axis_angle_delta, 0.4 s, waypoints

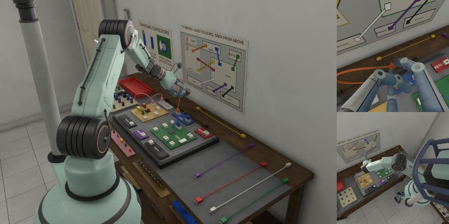R 583 340 151, 68 -29 -68, -66 -64 -39, 21, tips 0 28 102, 13 3 146, -14 4 147. Base. Camera -134 -715 758, 43 76 -49, 84 -53 -8

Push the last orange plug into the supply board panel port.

position: -4.1 7.2 -0.7; rotation: 0.91 -0.22 -0.36 29.2; gripper: 0.7; thumb: 0.0 0.1 -0.1; index: -1.2 -0.2 -0.5; middle: 1.3 -0.2 -0.6
base: -0.1 0.1 0.0
